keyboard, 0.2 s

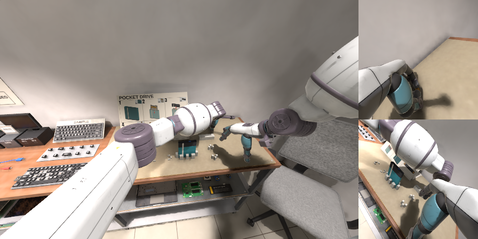R 258 446 368, 0 100 0, -48 0 88, 119, tips 21 -14 152, 30 130 154, 6 130 154. L 233 578 658, 0 100 0, -11 0 -99, 0, tips 24 -44 132, 28 -70 135, 8 -54 85. Camera 588, 0 61 80, 100 0 0

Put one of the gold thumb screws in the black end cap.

L> r3 thumb 0 4 2 index -1 -3 1 middle 0 0 -3
